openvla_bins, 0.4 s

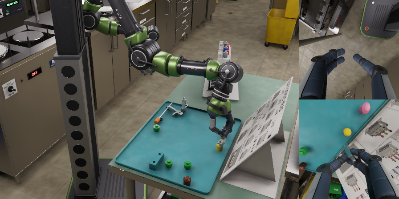R 277 123 1255, 26 85 46, 90 -39 22, 0, tips 0 -7 145, 12 11 147, -12 0 143. L -10 -159 1944, 19 84 51, -98 19 7, 20, tips 0 19 145, 12 -18 147, -12 -18 147. Base. Camera 1772, 0 -86 -51

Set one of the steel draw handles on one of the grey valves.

140 64 172 117 99 84 0 128 128 128 128 128 128 128 128 128 128 128 128 128 128 128 42 128 128 128 128 128 128 128 128 128 128 128 128
